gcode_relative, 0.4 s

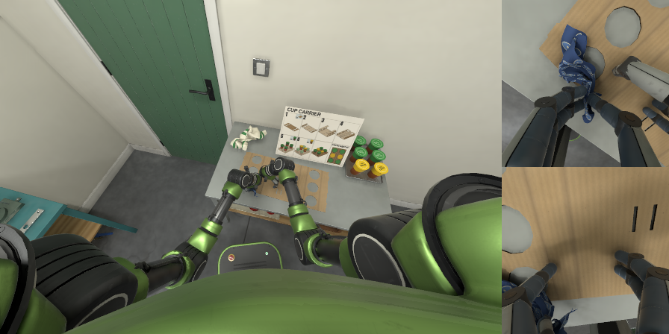R 495 -139 798, 0 -3 -100, -39 -92 3, 84, tips 0 -51 145, 12 50 146, -12 50 147. L 458 -50 835, 14 4 -99, 27 -96 0, 0, tips 0 10 147, 12 -7 148, -12 -6 148. Base. Head -6 60. Camera 97 -7 1684, 50 -5 -87, -10 -99 0

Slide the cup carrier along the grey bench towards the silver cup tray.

T1 G91 G1 X0.0 Y0.0 Z0.0 A0.0 B0.0 C0.0 S85.6
T1 M100 (thumb) 0.0 -0.1 1.0
T2 G91 G1 X4.2 Y5.7 Z47.2
T2 M100 (thumb) 0.0 5.0 3.0
T2 M100 (index) 0.0 -5.0 2.0
T2 M100 (middle) 0.0 -5.0 2.0
